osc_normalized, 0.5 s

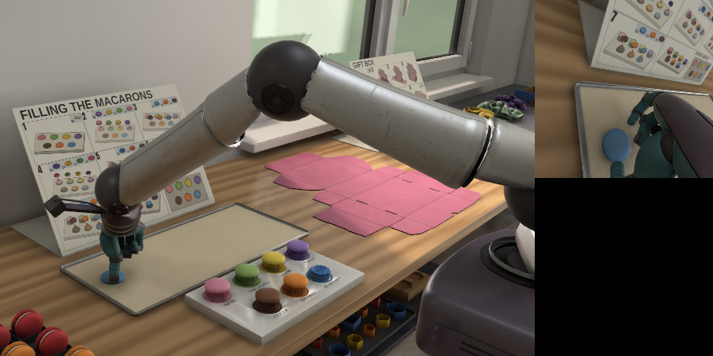R 727 146 18, 0 0 -100, 78 -63 0, 32, tips 16 14 108, 16 79 109, 7 43 74, -10 40 66, -22 39 60. Camera -111 797 599, 57 -74 -34, -77 -63 7

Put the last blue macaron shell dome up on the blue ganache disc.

[-0.004, 0.004, -0.039, 0.000, 0.000, 0.000, 0.34, 0.000, 0.000, 0.000, 0.000, 0.000, 0.000, 0.000, 0.000, 0.000, 0.000, 0.000, 0.000, 0.000, 0.000, 0.000]
